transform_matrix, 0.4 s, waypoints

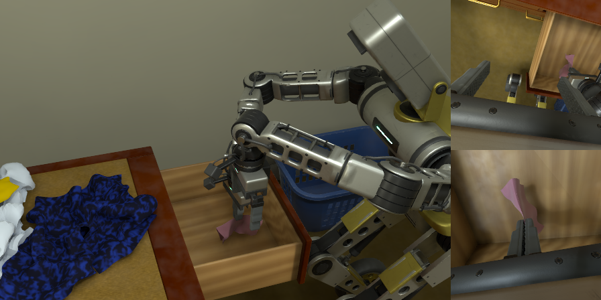R 444 -121 664, 0 0 -100, 13 -99 0, 2. L 518 115 940, 0 0 -100, 0 -100 0, 110. Camera 853 943 1802, -25 -74 -62, -95 31 3
right matrix: 0.992 0.128 0.000 0.444 0.128 -0.992 0.001 -0.121 0.001 0.000 -1.000 0.664; gripper: 0.002
left matrix: 1.000 0.000 0.000 0.518 0.000 -1.000 0.000 0.115 0.000 0.000 -1.000 0.940; gripper: 0.110

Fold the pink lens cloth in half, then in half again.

right matrix: 0.999 0.046 0.005 0.448 0.046 -0.999 -0.006 -0.137 0.005 0.006 -1.000 0.706; gripper: 0.000
left matrix: 1.000 0.001 0.000 0.518 0.001 -1.000 0.001 0.116 0.000 -0.001 -1.000 0.940
